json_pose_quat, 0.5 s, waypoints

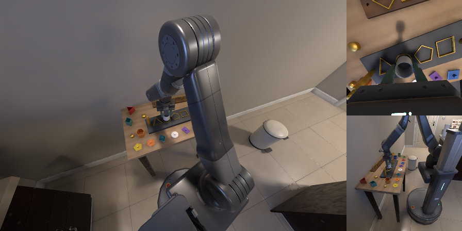R 115 482 898, 0 0 -100, 87 -49 0, 47. Base. Head 54 52. Camera -127 64 1519, 36 49 -79, 81 -58 0
{"arm": {"position": [0.115, 0.482, 0.898], "rotation": [0.002, -0.863, -0.505, -0.001], "gripper": 0.047}, "base": [0.000, 0.000, 0.000], "head": [0.950, 0.915]}

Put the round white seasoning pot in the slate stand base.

{"arm": {"position": [0.115, 0.483, 0.889], "rotation": [-0.003, -0.863, -0.505, -0.003], "gripper": 0.038}, "base": [0.000, 0.000, -0.001]}
